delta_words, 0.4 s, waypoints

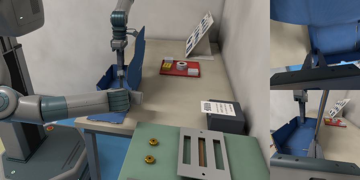R -15 491 831, 17 42 89, 98 2 -20, 3. L -77 482 1056, 0 100 -3, -21 -3 -98, 21. Base. Camera 1313, 0 50 87, 100 1 0

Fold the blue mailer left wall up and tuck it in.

R down 1 tipaway 0 close 2 L up 2 away 2 tipaway 2 close 8 B500500500
